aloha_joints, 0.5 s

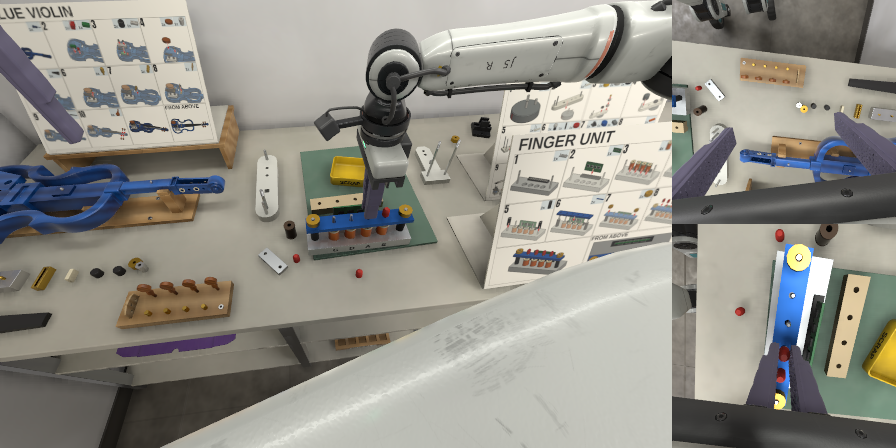R joints 104 49 -107 112 -83 81 -15, 423 -214 118, 0 0 -100, 97 -25 0, 14. L joints 112 36 -81 80 -75 115 -131, 483 219 346, 0 0 -100, 0 100 0, 128. Torso joints 398. Base. Head -22 53. Camera 139 -28 508, 56 -22 -80, -37 -93 0
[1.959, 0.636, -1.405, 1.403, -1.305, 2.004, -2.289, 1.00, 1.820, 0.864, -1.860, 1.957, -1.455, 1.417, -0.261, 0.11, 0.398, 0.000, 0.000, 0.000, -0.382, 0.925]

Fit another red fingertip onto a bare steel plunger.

[1.959, 0.635, -1.406, 1.400, -1.306, 2.004, -2.290, 1.00, 1.799, 0.861, -1.870, 1.956, -1.477, 1.398, -0.258, 0.07, 0.398, 0.000, 0.000, 0.000, -0.382, 0.925]
